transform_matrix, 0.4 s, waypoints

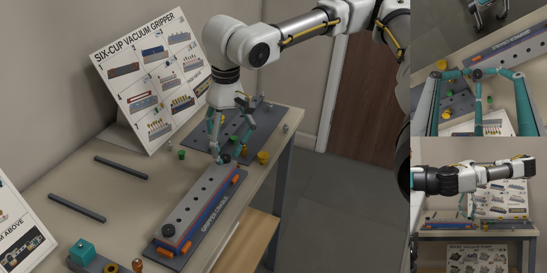R 467 -283 71, 0 0 -100, 83 56 0, 38, tips 0 -25 199, 22 13 200, -22 13 199. Base. Camera 149 382 659, 39 -71 -59, -88 -47 -2
matrix: -0.558 0.830 0.002 0.467 0.830 0.558 0.003 -0.283 0.002 0.003 -1.000 0.071; gripper: 0.038; thumb: 0.000 -0.025 0.199; index: 0.022 0.013 0.200; middle: -0.022 0.013 0.199
base: 0.000 0.000 0.000

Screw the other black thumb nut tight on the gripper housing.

matrix: -0.879 0.478 0.003 0.468 0.478 0.879 -0.003 -0.283 -0.004 -0.001 -1.000 0.060
